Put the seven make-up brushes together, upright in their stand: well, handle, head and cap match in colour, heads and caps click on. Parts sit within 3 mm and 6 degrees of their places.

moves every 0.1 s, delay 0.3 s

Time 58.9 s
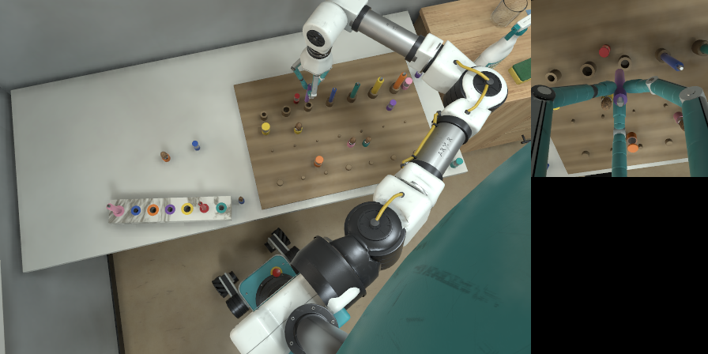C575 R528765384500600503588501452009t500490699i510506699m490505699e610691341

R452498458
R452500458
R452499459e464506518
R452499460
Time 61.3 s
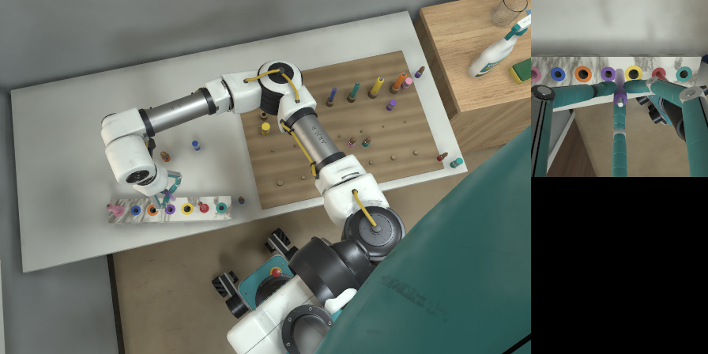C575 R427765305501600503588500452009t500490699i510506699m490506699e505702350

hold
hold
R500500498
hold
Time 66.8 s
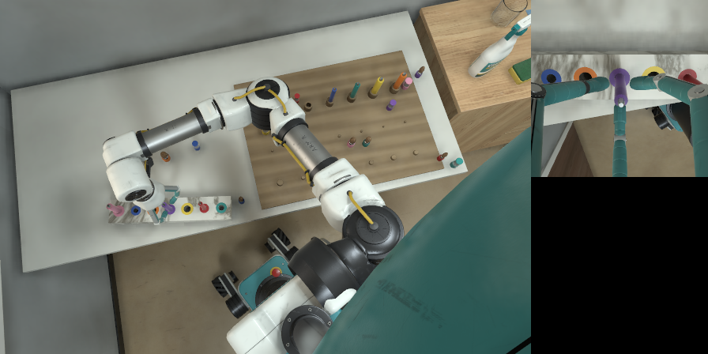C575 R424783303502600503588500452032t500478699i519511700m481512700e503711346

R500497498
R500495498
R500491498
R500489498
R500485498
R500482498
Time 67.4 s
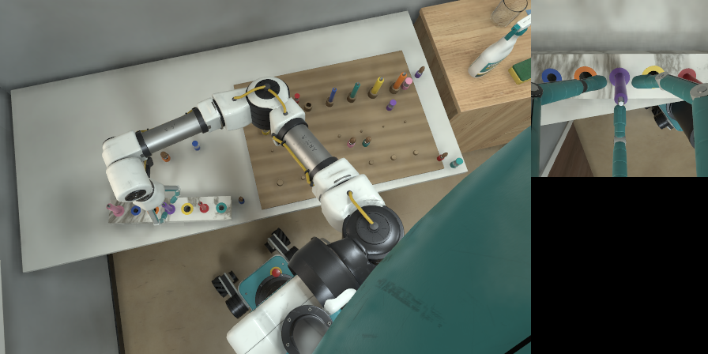C575 R424782303502600503588500452034t500476699i520512700m480512700e503710347

R500479498
R500479497
R499484497
hold
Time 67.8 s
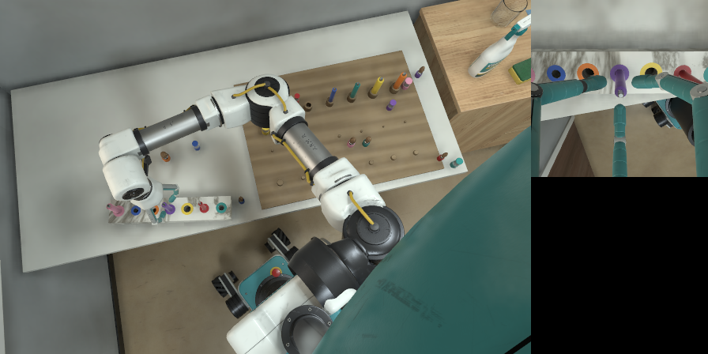C575 R424776303502600503588500452034t500476699i520512700m480512700e502708347

R500496499
hold
hold
R501492499
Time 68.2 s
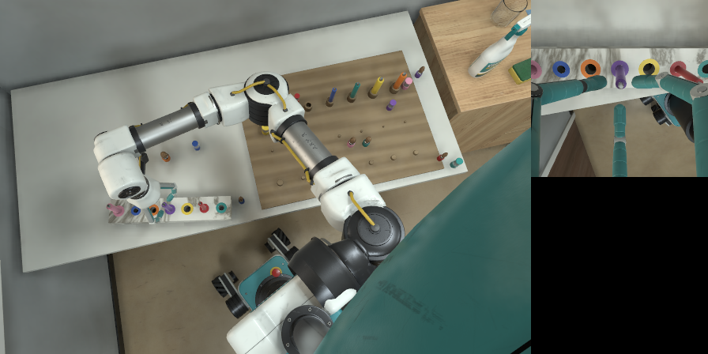C575 R424772302502600503588500452034t500476699i520512700m480512700e501706347

R504485501
R511479506
R520478513t500498500i503501500m498501500
R533483523
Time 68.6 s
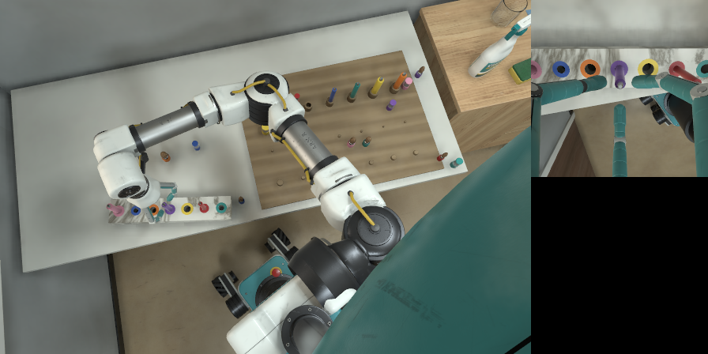C575 R424770303502600503588500452034t500476699i520512700m480512700e502705347

R543490531t500498500i502501500m498501500
R550496536
R552498537
R552498537
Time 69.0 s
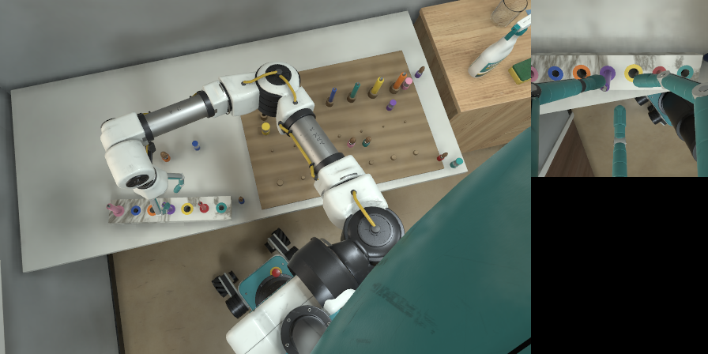C575 R434764309502600504588500452039t500474699i523513700m478513700e512702353

R551498536
R549498535
R549499535
R549498536
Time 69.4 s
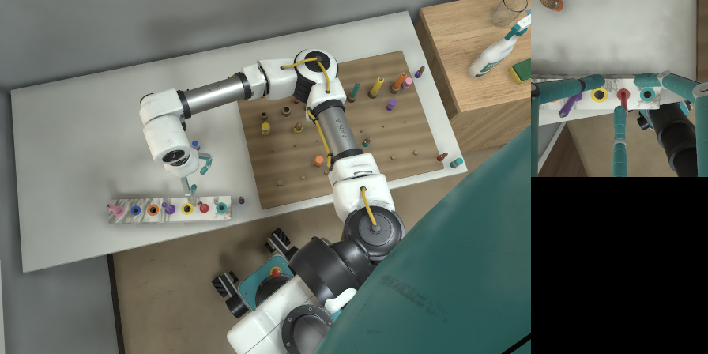C575 R452764322501600503588500452039t500474699i523513700m478513700e534702360

R551498537500500500500
R551497537
R551499536
R550499536e564490489
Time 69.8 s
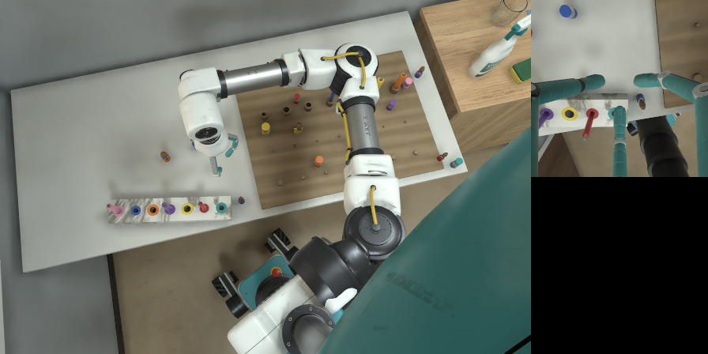C575 R470764335501600503588500452039t500474699i523513700m478513700e556700361

R549499536
R550498536
R550499535
R551499535
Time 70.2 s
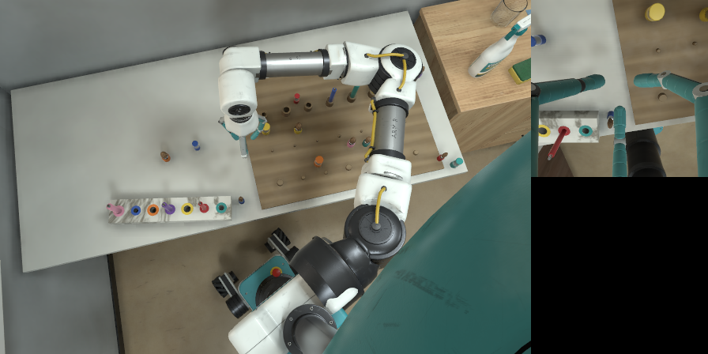C575 R488764347501600503588501452039t500474699i523513700m478513700e578697357

R551500535
R552499535500500500500
R552499535
R552498535
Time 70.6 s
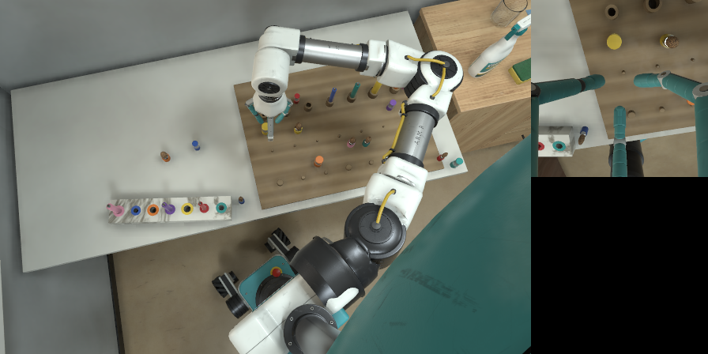C575 R505764359501600503588500452039t500474699i523513700m478513700e596694350

R551498535
R551498536
R551500536
R551501536
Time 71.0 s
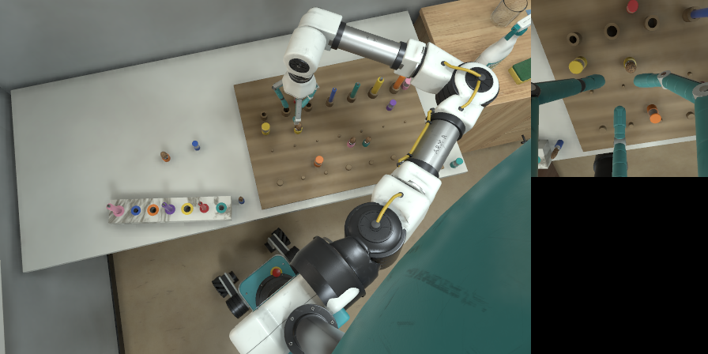C575 R523764371501600503588501452039t500474699i523513700m478513700e610691341

R550503535
R544507530
R536511525
R523514516
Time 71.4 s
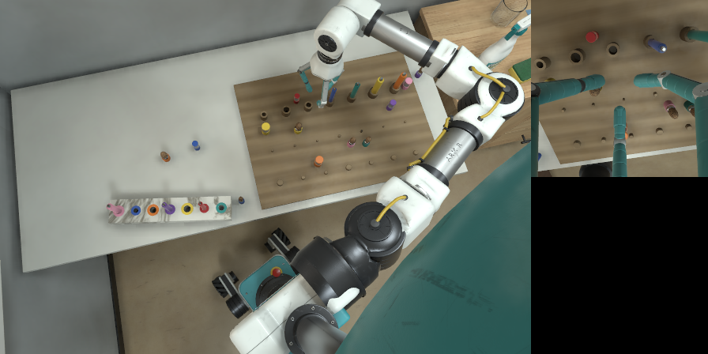C575 R541764384501600502588501452039t500474699i523513700m478513700e618688333

R514515509
R505511503
hold
hold
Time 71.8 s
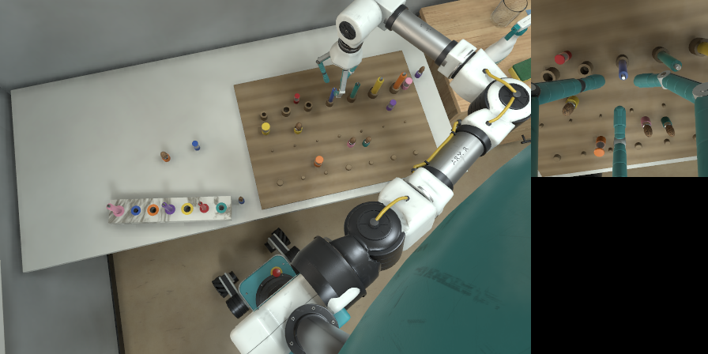C575 R552769391501600502588500452039t500474699i523513700m478513700e621687330

hold
hold
hold
hold
hold
